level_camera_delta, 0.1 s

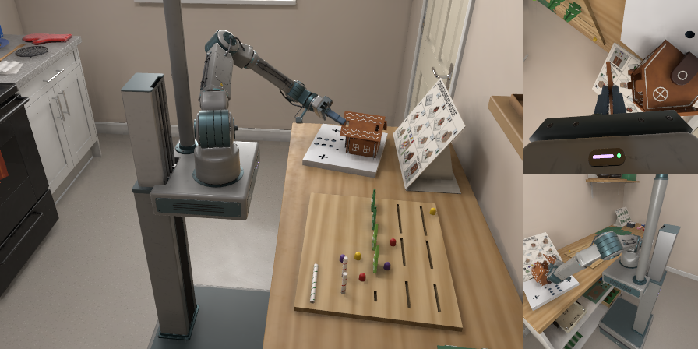R 292 816 1607, 75 29 -59, 25 70 67, 6. Base. Camera 984, -1 55 84, 100 1 0

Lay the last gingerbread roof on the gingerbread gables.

R505516515500500500494 B500500500
